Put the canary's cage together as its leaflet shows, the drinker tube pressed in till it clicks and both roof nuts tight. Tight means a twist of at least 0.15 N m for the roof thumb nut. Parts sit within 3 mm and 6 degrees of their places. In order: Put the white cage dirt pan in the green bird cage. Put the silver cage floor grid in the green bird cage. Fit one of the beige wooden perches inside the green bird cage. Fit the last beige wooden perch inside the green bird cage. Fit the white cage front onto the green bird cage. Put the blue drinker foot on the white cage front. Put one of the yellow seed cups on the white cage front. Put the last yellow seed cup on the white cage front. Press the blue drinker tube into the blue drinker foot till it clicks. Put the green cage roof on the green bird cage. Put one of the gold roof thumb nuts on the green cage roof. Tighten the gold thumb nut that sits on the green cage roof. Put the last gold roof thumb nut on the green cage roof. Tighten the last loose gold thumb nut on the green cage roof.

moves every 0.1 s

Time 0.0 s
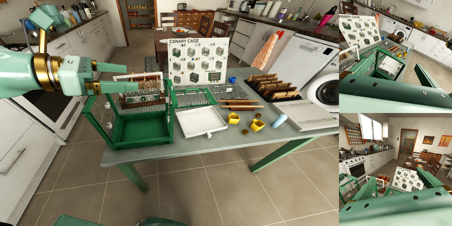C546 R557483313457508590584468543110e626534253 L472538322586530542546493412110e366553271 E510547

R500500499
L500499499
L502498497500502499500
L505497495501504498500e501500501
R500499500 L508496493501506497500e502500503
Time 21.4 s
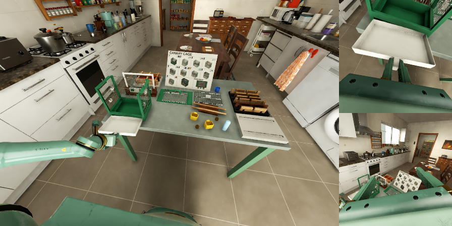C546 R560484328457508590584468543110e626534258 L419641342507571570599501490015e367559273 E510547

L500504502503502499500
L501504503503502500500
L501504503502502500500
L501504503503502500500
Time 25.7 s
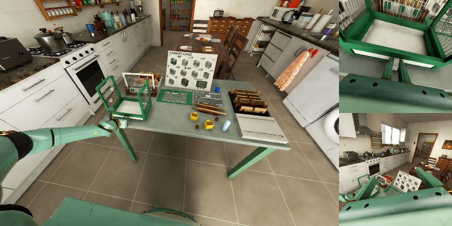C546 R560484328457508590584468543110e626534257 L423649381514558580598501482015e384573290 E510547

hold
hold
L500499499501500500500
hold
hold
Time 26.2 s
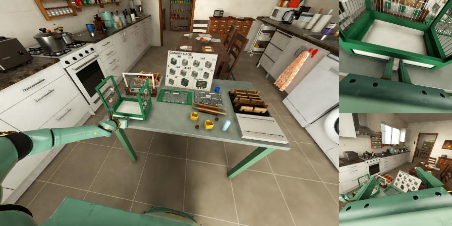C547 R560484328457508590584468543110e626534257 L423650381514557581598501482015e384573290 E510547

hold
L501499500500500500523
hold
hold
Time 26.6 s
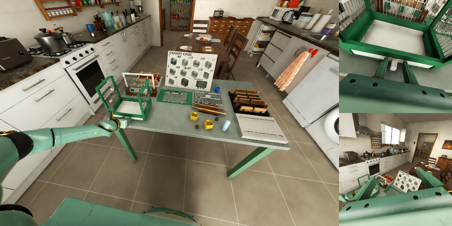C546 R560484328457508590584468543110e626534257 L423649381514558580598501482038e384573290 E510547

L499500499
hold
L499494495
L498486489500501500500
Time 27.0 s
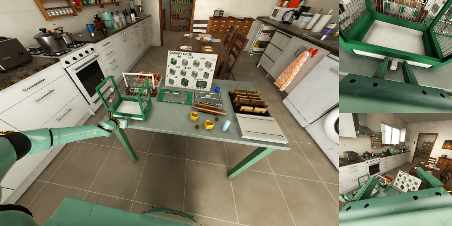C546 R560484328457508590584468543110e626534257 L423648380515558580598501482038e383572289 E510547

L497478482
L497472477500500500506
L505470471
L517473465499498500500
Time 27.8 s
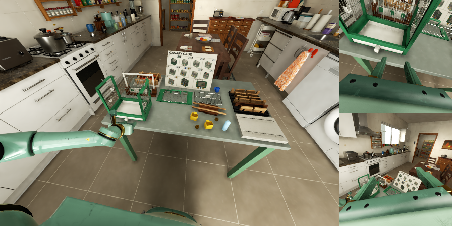C546 R560484328457508590584468543110e626534258 L439632358510559580599501487048e376567285 E510547

L562494493498495500500
L562493499498495500503e546528530
L562493504498495500500
L561493508499496500503
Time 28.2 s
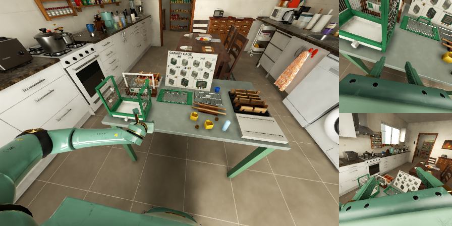C546 R560484328457508590584468543110e626534257 L468629357504562578600500494057e394579296 E510547

L560494513499496500500
L558493518498496500503
L556493523498496500500
L552494527499496499503
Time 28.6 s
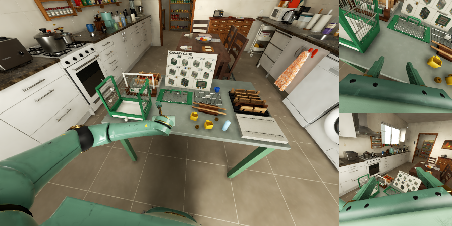C546 R560484328457508590584468543110e626534257 L492627366499564577600501500063e420585305 E510547

L545495527499497499500
L537495525
L527495520500499500500
L518497514
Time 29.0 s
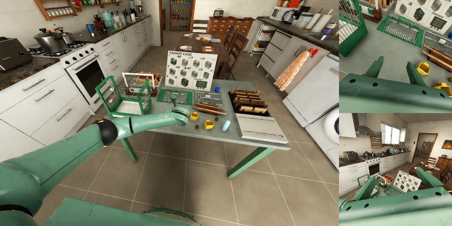C546 R560484328457508590584468543110e626534257 L506626375497565576600501504063e439583309 E510547

L510498508
L503499504500500499500
hold
hold
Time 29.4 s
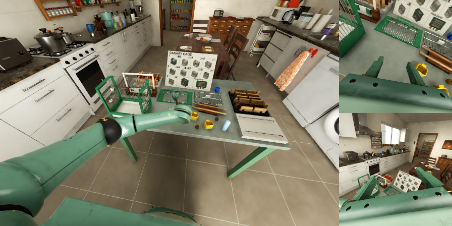C546 R560484328457508590584468543110e626534257 L508625377497565576600500504063e443581309 E510547

hold
hold
hold
L499500499
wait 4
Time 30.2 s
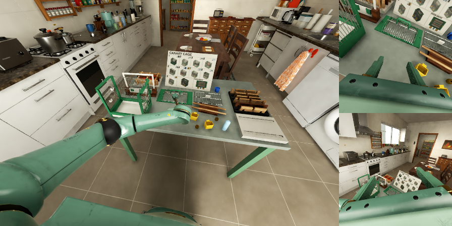C546 R560484328457508590584468543110e626534257 L508626377497565576600500504063e442582309 E510547

B502500499
B505499498
B507498497
B509498497
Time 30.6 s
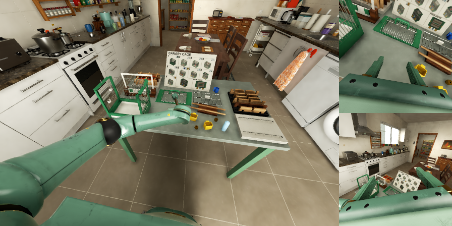C546 R560484328457508590584468543110e625534257 L508626377497565576600500504063e442582309 E510547

B511498496
B513498495
B515497494
B517496494
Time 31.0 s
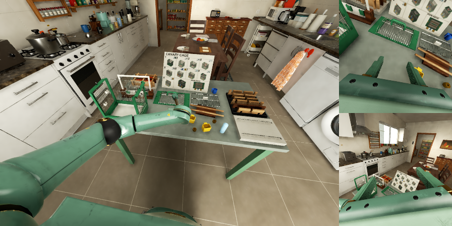C546 R560484328457508590584468543110e625534257 L508626377497565576600500504063e442582308 E510547

B518496493
B520496492
B522496491
B524495491
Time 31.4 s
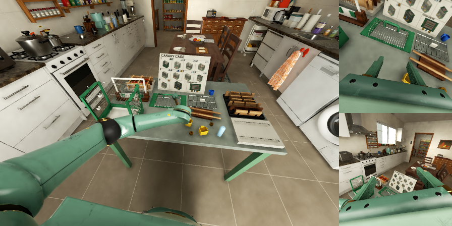C546 R560484328457508590584468543110e625534257 L508626377497565576600500504063e442582308 E510547

B525495491
B526495490
B526494489
B527494489
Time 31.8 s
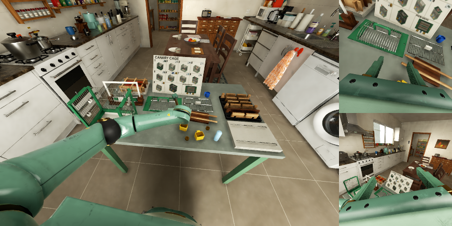C546 R560484328457508590584468543110e625534257 L508626377497565576600500504063e442582308 E510547

B528494489
B529494489
B530494489
B530494488
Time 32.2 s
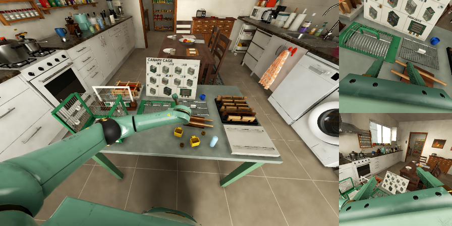C546 R560484328457508590584468543110e626534257 L508626377497565576600500504063e442582309 E510547

B530494488
B529494489
B529494489
B529494489
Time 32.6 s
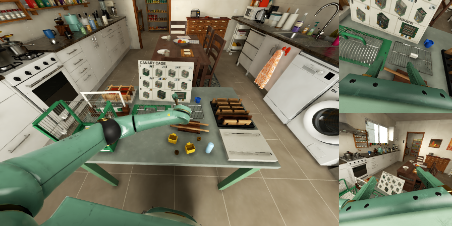C546 R560484328457508590584468543110e626534257 L508626377497565576600500504063e442582309 E510547

B529494489
B528494489
B527494489
B525495490
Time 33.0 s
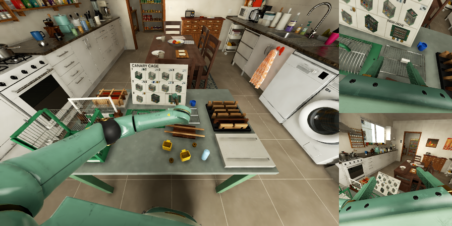C547 R560484328457508590584468543110e626534257 L508626377497565576600500504063e442582309 E510547

B524495491
B523495491
B522496491
B520496492
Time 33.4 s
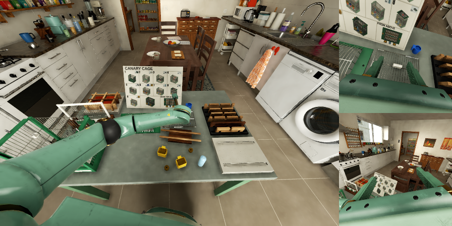C546 R560484328457508590584468543110e625534257 L508626377497565576600500504063e441582308 E510547

B518496493
B517496494
B515497494
B513498495
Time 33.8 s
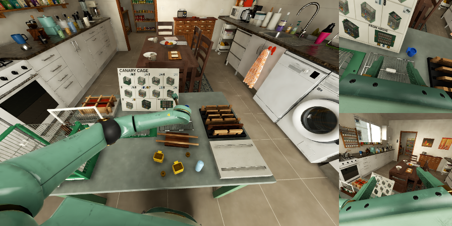C547 R560484328457508590584468543110e625534257 L508626377497565576600500504063e442582308 E510547

B510498496
B508498497
B506499498
B504499498
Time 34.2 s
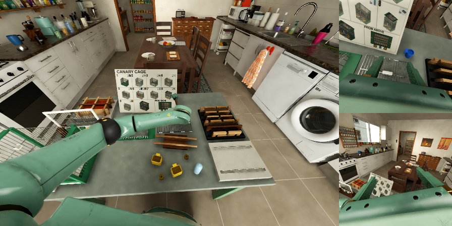C546 R560484328457508590584468543110e625534257 L508626377497565576600500504063e442582309 E510547

B502500499
hold
hold
hold
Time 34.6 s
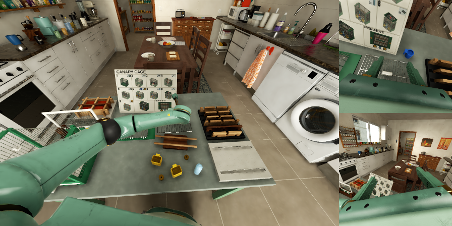C546 R560484328457508590584468543110e626534257 L508626377497565576600500504063e442582309 E510547

hold
L498506489
L496513477
L495519468
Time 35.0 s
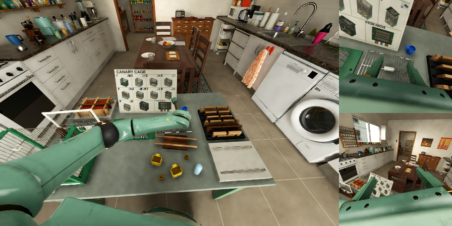C546 R560484328457508590584468543110e626534257 L507629371497565576600500504063e441584308 E510547

L495520465
L496517471
L497511480
L499505490
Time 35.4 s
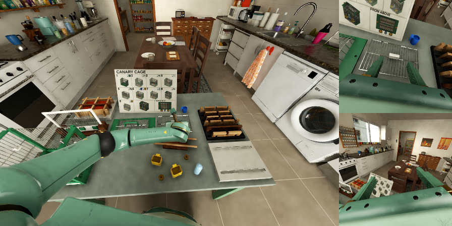C546 R560484328457508590584468543110e626534257 L505635360497565576600500504063e437591303 E510547

hold
hold
L500500500
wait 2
L499509506500500500497
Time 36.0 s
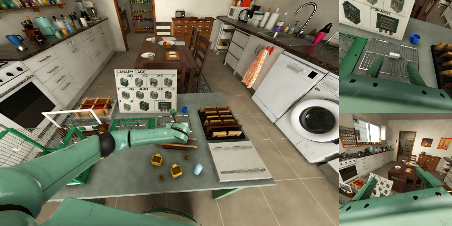C546 R560484328457508590584468543110e626534257 L505635360497565576600500504063e437591302 E510547

L498519513500500501493
L498525519
L498525520
L498521519500500500500
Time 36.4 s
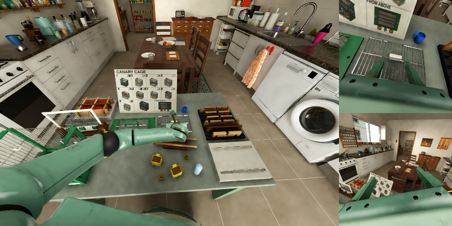C546 R560484328457508590584468543110e626534257 L505645367496565576600501504056e441590303 E510547

L499516517
L499512514
L500509511
L499505506
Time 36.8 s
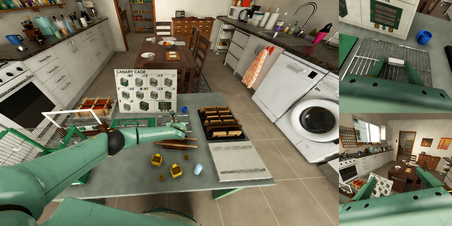C546 R560484328457508590584468543110e626534257 L504651372496565576600501504056e445589304 E510547

L500501502
L499501500499500500460
L500501500499500500460
L499500500500500500460
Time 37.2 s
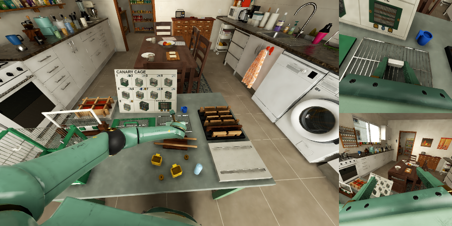C546 R560484328457508590584468543110e626534257 L504651374497565576600501504039e445589304 E510547

L499501499500500500490
L499496499500500500490
L499489499500500500490
L500481500
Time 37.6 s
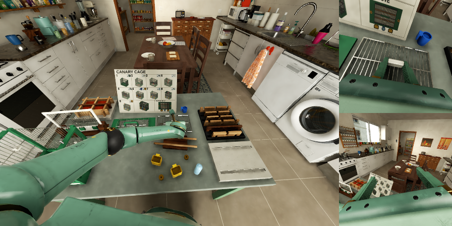C546 R560484328457508590584468543110e626534257 L504649373497565576600500504039e444589304 E510547

L500477500
L500479500
L500483500
L499489500
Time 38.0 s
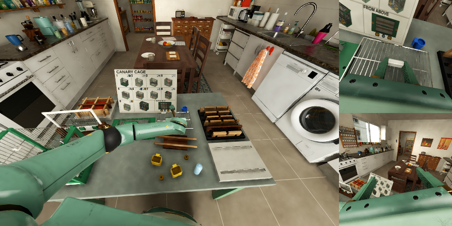C546 R560484328457508590584468543110e626534257 L504641373497565576600500504039e441587306 E510547

Le500496503
hold
hold
hold
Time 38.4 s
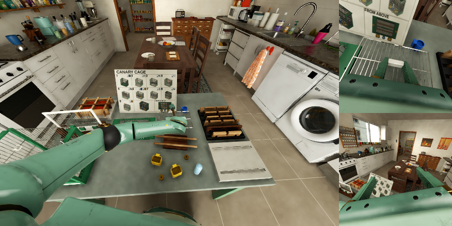C546 R560484328457508590584468543110e626534257 L504640374497565576600501504039e441586306 E510547

hold
L497488500500502500500
L494475501500504500500
L490461502500507500500
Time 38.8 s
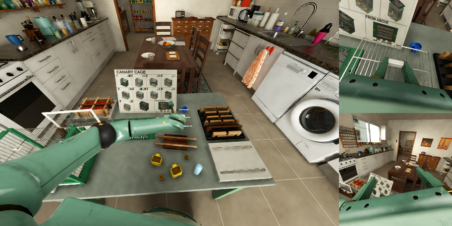C546 R560484328457508590584468543110e626534257 L503634374500565576600501500039e438585307 E510547

L487452503501509500500
L486445503501510500500
L485442503500510500500
L485441503500511500500
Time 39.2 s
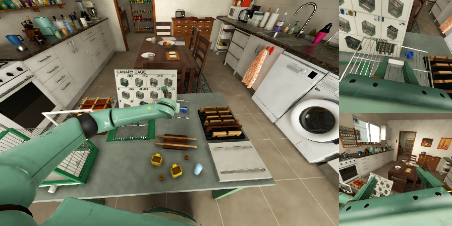C546 R560484328457508590584468543110e626534257 L497611375511565575599500485039e424576311 E510547

L485441503500511500500
L485441503501511500500
L485441503501510500500
L485442502500510500500
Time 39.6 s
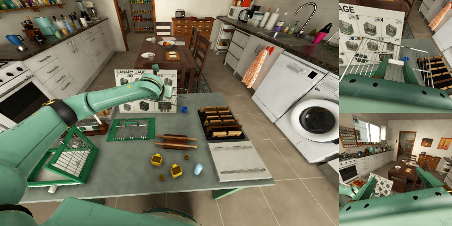C546 R560484328457508590584468543110e626534257 L491587376522564574596501471039e412564314 E510547

L486444502500510499500
L488451501500509499500
L489460501500508500500
L492471501500506500500
